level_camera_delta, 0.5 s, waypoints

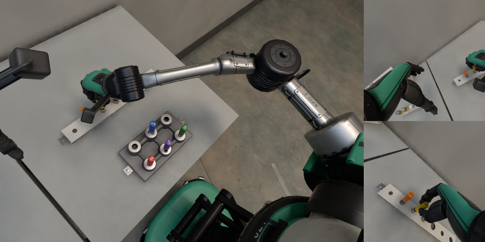R -125 579 291, -1 100 1, -80 -2 60, 9, tips 16 36 123, 24 59 125, 7 60 125, -10 41 57, -21 41 52. L -223 348 115, 0 100 0, 74 0 -67, 96, tips 15 12 123, 21 -106 124, 4 -106 125, -13 -107 122, -28 -104 102. Camera 664, 19 90 39, 98 -20 0

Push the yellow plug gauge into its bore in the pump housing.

R504451498500500500491t502522491i498491496m499488494r499501499l500500500 L500500500
